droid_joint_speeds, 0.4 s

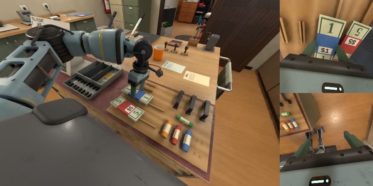R joints 26 127 37 125 138 -90 49, 322 -288 256, 0 0 -100, 0 -100 0, 110. L joints 129 45 -100 106 -73 91 -32, 456 218 36, -23 0 -97, -97 3 23, 65. Torso joints 376. Base. Head 32 49. Camera 192 41 396, 56 35 -75, 52 -85 0

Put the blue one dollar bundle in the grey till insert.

[-0.01, 0.00, 0.00, 0.01, 0.00, 0.01, 0.00, 0.00, 0.10, 0.10, 0.07, -0.03, 0.08, 0.13, 0.10, 0.59, 0.004, 0.000, 0.000, 0.000, 0.00, 0.00]
